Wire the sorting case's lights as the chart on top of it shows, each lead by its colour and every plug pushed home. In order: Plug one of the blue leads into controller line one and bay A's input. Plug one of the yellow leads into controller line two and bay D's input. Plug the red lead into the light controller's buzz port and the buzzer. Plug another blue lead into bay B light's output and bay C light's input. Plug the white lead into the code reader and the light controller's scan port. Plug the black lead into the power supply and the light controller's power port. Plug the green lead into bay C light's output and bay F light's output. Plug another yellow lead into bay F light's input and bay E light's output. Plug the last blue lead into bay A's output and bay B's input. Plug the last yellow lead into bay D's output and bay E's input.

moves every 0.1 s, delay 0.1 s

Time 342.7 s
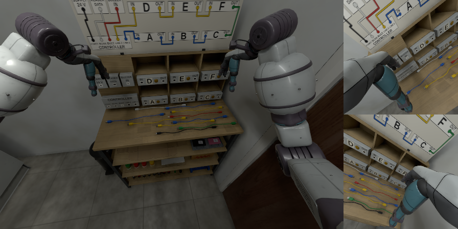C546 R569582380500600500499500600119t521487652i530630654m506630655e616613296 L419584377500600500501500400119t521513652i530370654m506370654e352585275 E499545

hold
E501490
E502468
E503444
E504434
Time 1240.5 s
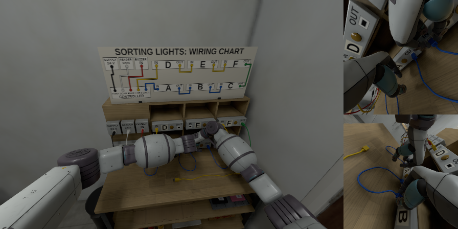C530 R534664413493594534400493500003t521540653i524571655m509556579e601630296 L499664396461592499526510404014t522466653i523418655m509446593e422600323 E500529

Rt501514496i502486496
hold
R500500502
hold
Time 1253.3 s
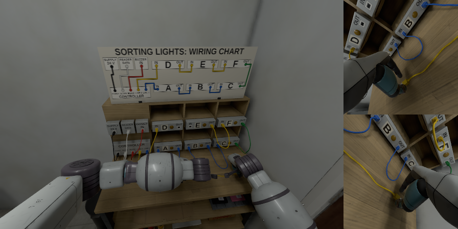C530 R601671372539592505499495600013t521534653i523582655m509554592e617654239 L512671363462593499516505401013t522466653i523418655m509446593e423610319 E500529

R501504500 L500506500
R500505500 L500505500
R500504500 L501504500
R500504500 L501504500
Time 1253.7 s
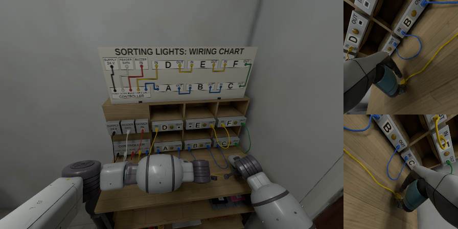C530 R602673372539592506499494600013t521534653i523582655m509554592e617654238 L512673363462593499516505401013t522466653i523418655m509446593e424611318 E500529

R501503501 L500504500
R500503501 L500503500
R500503500 L500503500
R500502500
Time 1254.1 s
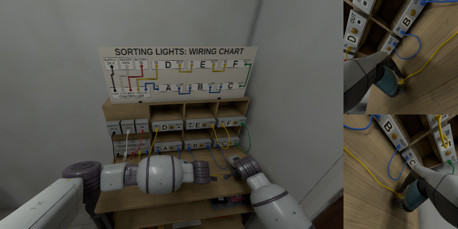C530 R602674372539592506499494600013t521534653i523582655m509554592e616654238 L512674364462593499516505401013t521466653i523418655m509446593e424611318 E500529

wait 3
R501502501 L499502500
Lt501501501
R501503501
L499503500
R502504500t501499501 Le499498501
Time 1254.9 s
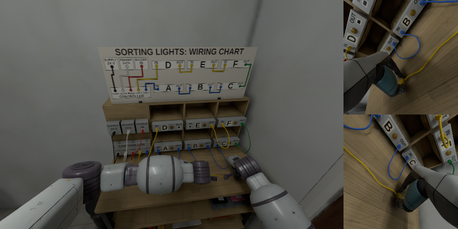C530 R602674372539592506499494600013t521534653i523582655m509554592e616654239 L512674364462593499516505401012t521465653i523418655m509446593e424612318 E500529

Lt501502500
R502504501 Lt501503500
hold
Lt501504501
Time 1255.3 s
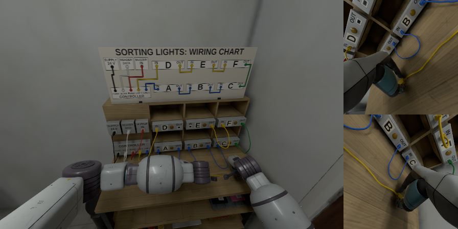C530 R602674372539592505499494600013t521535653i523582655m509554592e617654239 L513674364463593499516505401012t521464653i523418655m509446593e424611319 E500529

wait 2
Lt501504501
R502503501 Lt501505501
R502502501 L500503500
hold
R501502500t501498500
hold
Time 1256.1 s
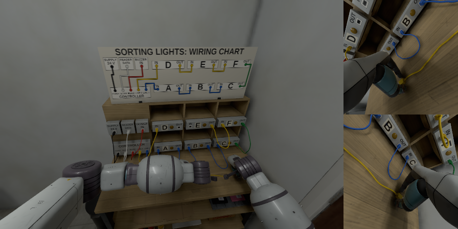C530 R602674372539592505499494600013t521534654i523582655m509554592e617654239 L513674363462593499516505401012t521465653i523418655m509446593e424611319 E500529

Lt502506502
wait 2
Rt500501500i500499500 Lt502501500i500501500
Rt500505500i500495500 Lt501496500i500504500
Lt500494500
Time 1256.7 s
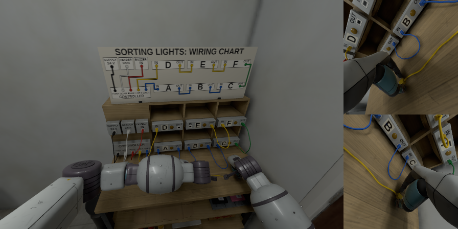C530 R602674372539592506499494600013t521534653i523581655m509554592e617654239 L513674364462593499516505401012t521465653i523419655m509446593e424611319 E500529

Rt500505500i500495500 Lt501495500i501504500
Rt501505500i501495500 L499503501t501494500i501504500
Rt501505500i501495500 Lt501494499i500504500
Rt501505500i501495500 Lt501493499i500504500
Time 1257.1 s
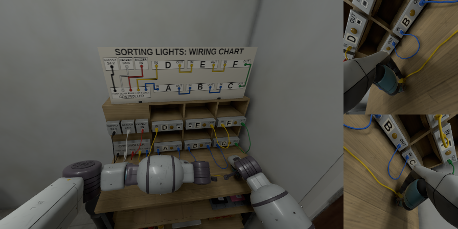C530 R602674372539592506499494600004t521540653i524575655m509554592e616654239 L513674363462593499516505401005t520460654i524424655m509446593e424611319 E500529

Rt501502499i500498499 Lt502498500i499500500
Rt501507498i501494498m500500498 Lt502494499i501504499m500500499
Rt502512496i502489496m500499496 Lt503490497i502509497m500501496
Rt501509497i501492497 Lt503486496i502513496
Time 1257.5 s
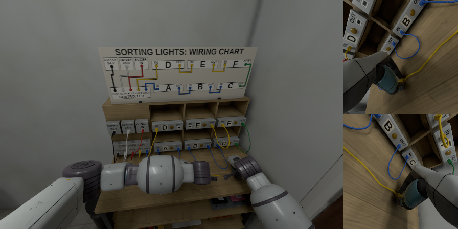C530 R602674372539592506499494600002t521541653i524573655m509554591e616654239 L512674363462593499516505401003t520458654i524425655m509445592e424611319 E500529

Rt501505499i500495499m500500496 Lm500500496
Rm500500496 Lm500500496
Rm500500496 Lt503487496i502512496m500500496
Rm500500496 Lm500500496
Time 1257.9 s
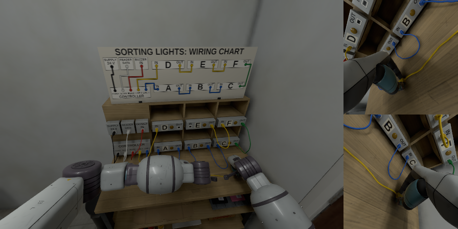C530 R602674372539592506499494600002t521541653i524573655m509554586e616654238 L512674363462593499516505401001t520457653i524426655m509446587e424611318 E500529

Lm500500496
Rm500501497
L500501501t503486496i502513496m500500496
L500500501
